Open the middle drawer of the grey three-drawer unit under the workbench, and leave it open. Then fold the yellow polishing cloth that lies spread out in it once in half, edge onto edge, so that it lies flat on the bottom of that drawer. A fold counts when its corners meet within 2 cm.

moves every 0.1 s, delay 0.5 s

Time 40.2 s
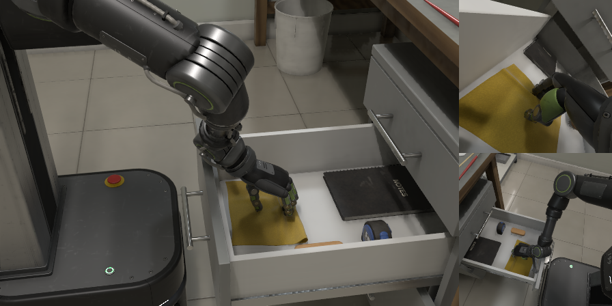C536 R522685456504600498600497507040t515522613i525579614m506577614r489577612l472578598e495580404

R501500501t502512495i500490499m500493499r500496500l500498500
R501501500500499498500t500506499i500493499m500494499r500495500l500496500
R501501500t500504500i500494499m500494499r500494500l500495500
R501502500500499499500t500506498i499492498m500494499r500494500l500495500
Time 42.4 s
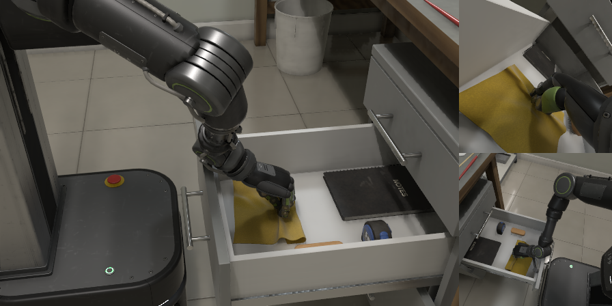C536 R524685456509600499599491511000t518553608i525563613m507561614r489558611l472560599e494581405

Rt499503500
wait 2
Rm500494499r500499500l500499500
hold
Rt500504498
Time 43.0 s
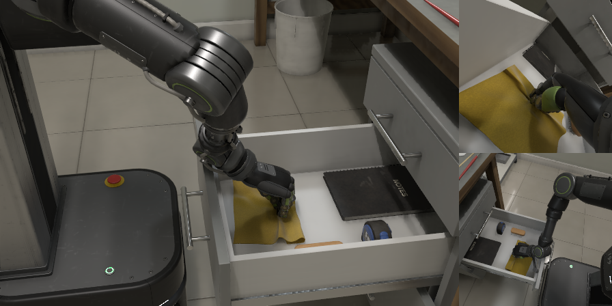C536 R524685456510600499599491511000t518551610i525561612m507560614r489556611l472558599e494581405

Rt500505498i499496499r500499500l500499500
Rm499495498
hold
Ri500497499r500499500
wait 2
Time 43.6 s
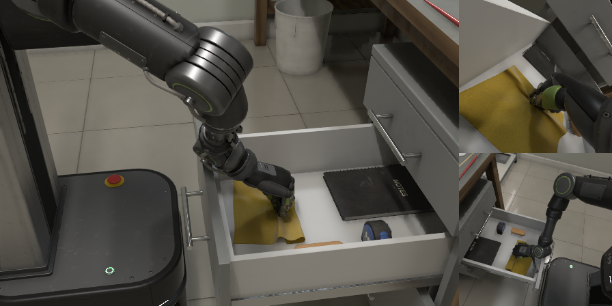C536 R524685457510600499599491511000t518550611i525561612m507558614r489555611l472557599e495581405

hold
R498500499501501506500
R498497498501501512500t500501500i500498500m500499500r500502500l500501500
R500495499501502515500t499490502i500504501m501507501r500508500l500508501
R501493500500502516500t499489502i500501500m501506501r500507500l500507501
R502493500499502517500t500485502i500506501m500511501r500514501l500511501
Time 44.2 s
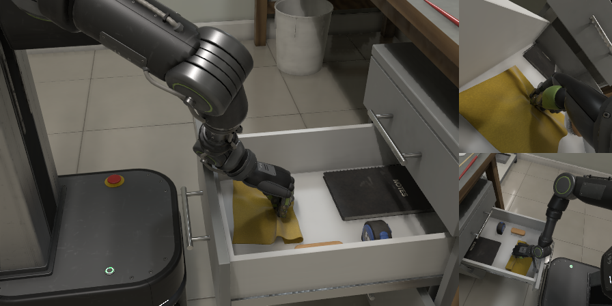C536 R524685457509600499599491511000t517551611i525560612m506556614r489554612l472556599e495581405

R502494500499502517500t500493501i500501500m500503500r500504500l501503500
R502495500499502517500t500491501i500505501m500506500r500506500l501506500
R502496499499502516500t499496500i500501500m500501500r500499499l500501500e506487509
R502499500499502512500t499492500i500506501m500506500r500505500l500506500
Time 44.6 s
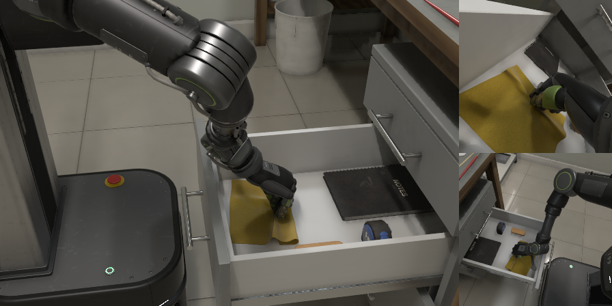C536 R524684456496600500600504509000t517549612i525561612m506556614r489556611l472557599e496577404

R500503501499501508500t500492500i500507501m500507500r500508500l500508499
R500503501
Rr500504500
hold
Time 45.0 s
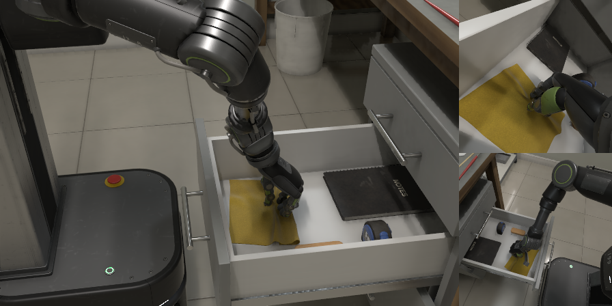C536 R524682456472596499596528506011t517537614i525565613m507565614r489565612l472566600e499570406

Rm500501500
R500500500
R500501500
hold
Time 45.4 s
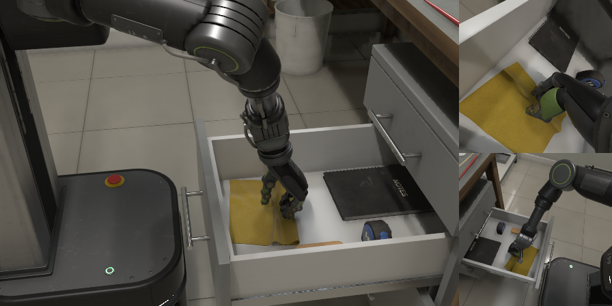C536 R524683456460592499592540504027t516529614i525571614m507572614r489572612l473572599e500569410

R499501500
Ri500502500
R495501499500498500500i500503500m500502501
R492501499500496500500
R490501498500494500500
R489501498500494501500i500504500
R489501498500494501500m500503501
R489501499500494500500
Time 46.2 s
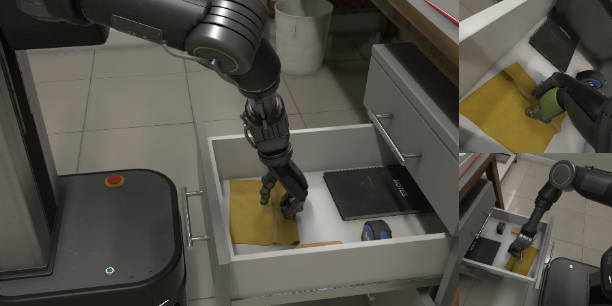C536 R524683456460592499592540504028t516527614i525571614m507572614r489573612l473572599e500569410

R488501499500494500500i501504500
R488502498500494501500
R489502498i501502500m500503500
R489501498
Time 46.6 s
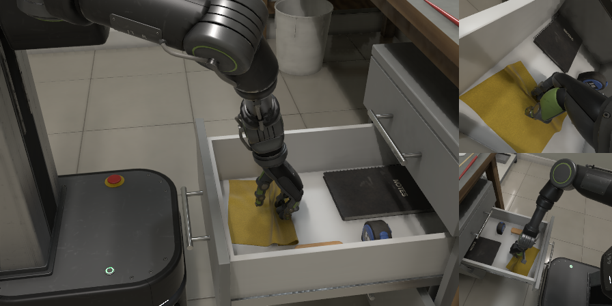C536 R521683455461592496591539511028t516527614i525572614m507572614r489573612l473573599e500568409

R488501498i500503500m500504501
R489501498
Ri500503500
Ri500501500
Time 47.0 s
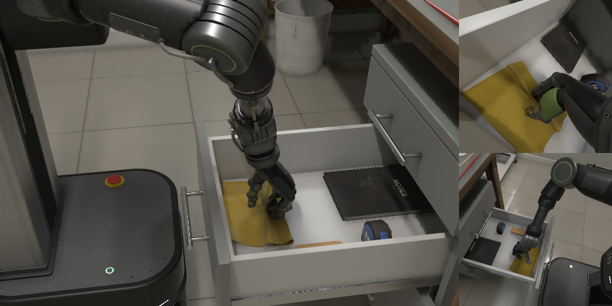C536 R517683454461592493590539519029t516527614i525572614m506572614r489573612l473573599e500568407

hold
hold
R500502500500500500500t500499500i500503500m500504501r500501500
R503501501500500499500i500503500
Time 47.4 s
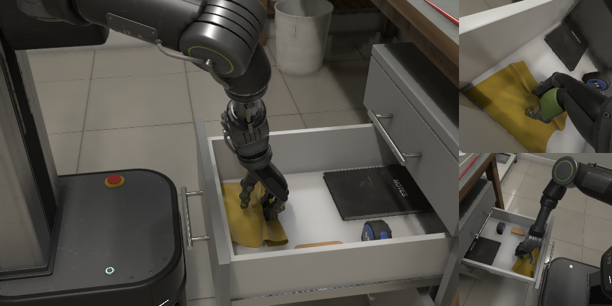C536 R513683454461592492590539520029t516527614i525572614m506573614r489573612l473573599e499568406

R506501501500500497500t500498500i500504500m500506501r500502500l500503500
R509501501501501495500
R509501501501501495500t500498500i500505500m500508501r500502500l500504499
R509502501501501494500
R508502501501501493500t500498500i500505500m500509501r500502500
R508502501502501492500
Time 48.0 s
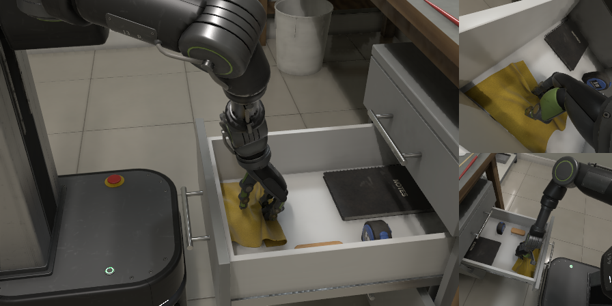C536 R514683454462592492590538520029t516526614i525572614m506573614r489574612l473574599e499568406

R508502501502501491500t500498500i500505500m500509501r500502500l500502500
R508502501502501491500m500509501
R508502502502501490500t500498500m500509501r500502500l500502500
R508503501502501490500
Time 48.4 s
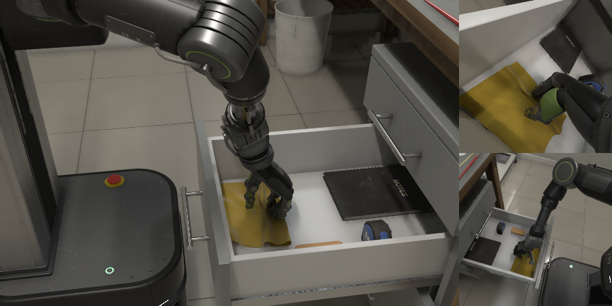C536 R517683454469595494593532519033t516525614i524573614m506575614r489576612l473577598e498569405

R508503501502501489500t500498500i500503500m501507500r500502500l500501500
R508503501502501489500t500498500m501505500
R506502501502500491500
Rm500501500
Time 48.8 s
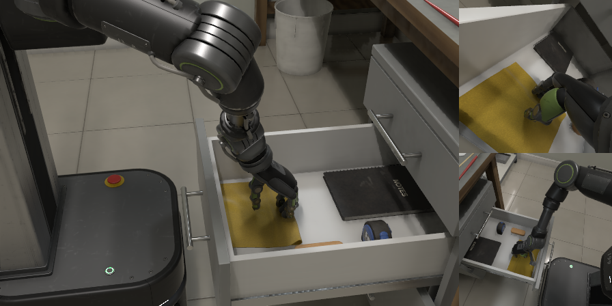C536 R521683455481598497596520519038t516523614i524577614m506579614r489578612l472580598e497572403

Rm500499500
Rm500497500
Rm500495500
R500500500m500495500
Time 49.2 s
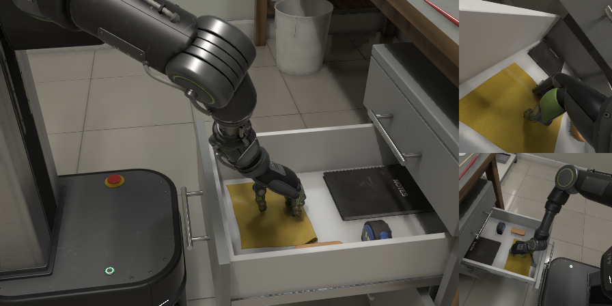C536 R525684455498600500598502518046t516521614i524580614m507586615r489580612l472581598e495578401

Rm499496500
R500501500m499497500
hold
R498501500500501500500t500502500i500499500r500496500l500496501
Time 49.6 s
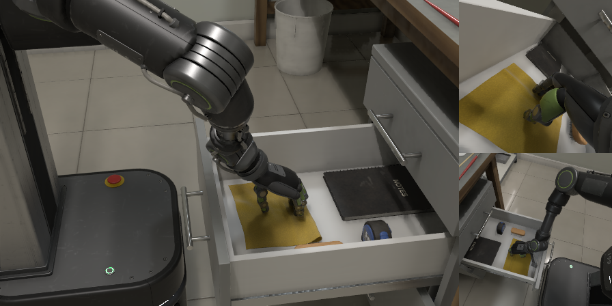C536 R526685456500600501598500518046t516520614i524580614m507584615r489580612l472581598e494578401

R496502500t501510498i500495500m500497499r500494500l500495501
R495501500t502518496i500492500m500495499
R495501500t502520494i500490500m500494499l500497500
R495501499500501500500t501515495i500492499m500495499r500497500l500497500
R495501499t501510497i500493499m500495499r500496500l500496501
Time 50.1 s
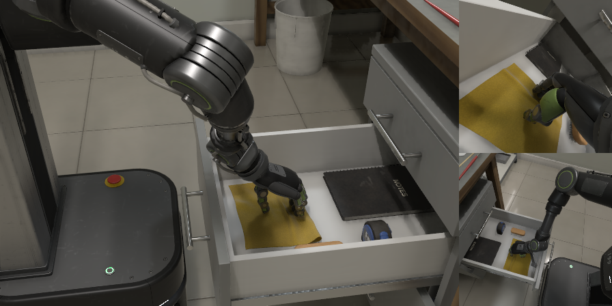C536 R526685456500600501598500518043t516520614i524580614m506580615r489580612l472581598e494578401

R495501500500501501500i500495499m500495500r500495500l500496501
R496500500t500503500
R496500500499501503500t498488506i500503501m500500502r500495500l500501500
R496500499499501504500t498489506i501502501m500499502l500496500
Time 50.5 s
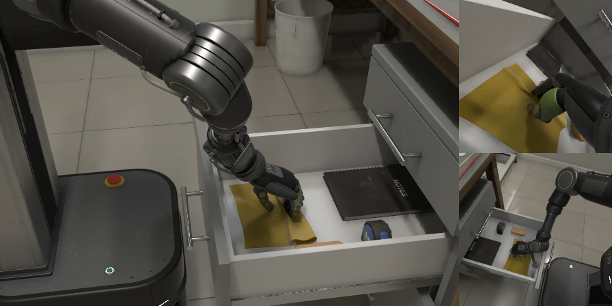C536 R525685455500600501598500517018t518538609i524571614m506575613r489574612l472575599e494578401

R495501500499501505500t499493504m500493501r500494500l500495500
R495502500499501505500t500501501i500497499m500496500l500496500
R496502500t500503500i500495499m500495500l500498500
R497502500500500503500t500504499i500498500m501500500r500497500l500496500
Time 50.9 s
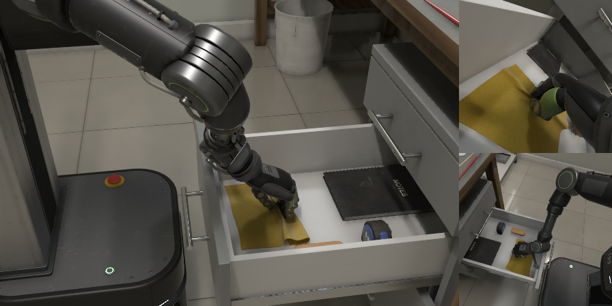C536 R523685455499600501599500516006t518545608i524565613m506570613r489569612l472571599e494579401

Rt501512496i500496499m500497500r500496500l500494500
R499501500500500501500t502518493i499494498m500496499r500496500l500494500
hold
Rt501508497i500498499m500498500r500497500l500497500
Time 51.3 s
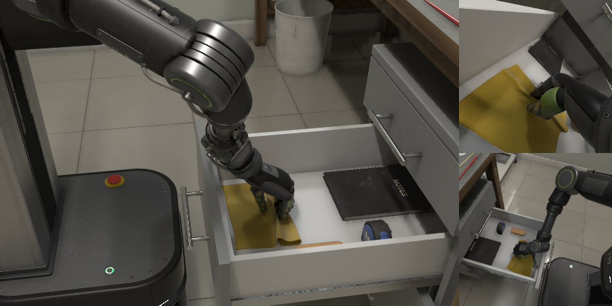C536 R521685455494600499599506515012t517536613i525565613m506565614r489563612l472567599e495577401

Rt501505499i500499500m500500501
Rt500502500i500501500
Rt500503500i500499500m500500501r500498499l501498500
Rt501506498i500496499m500498500
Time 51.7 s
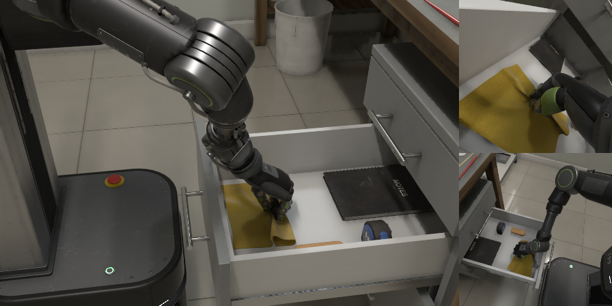C536 R521685455492600499599508515000t517545611i524558612m506560613r489559612l472561599e495577401

Rt501508498r500498500
Rl500499500
Ri499496499m500498500
Rl500499500
